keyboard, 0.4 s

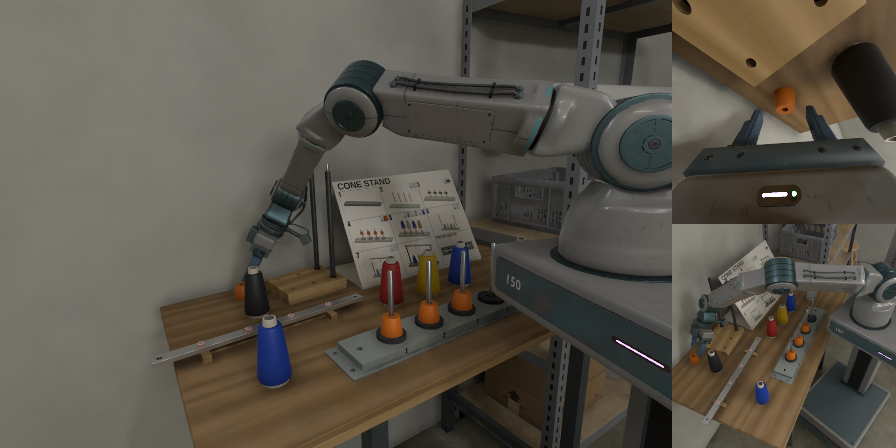R -232 328 890, -49 87 0, 0 0 -100, 62. Base. Camera 392, -1 23 97, 100 5 0

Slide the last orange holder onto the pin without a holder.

> a4 f7
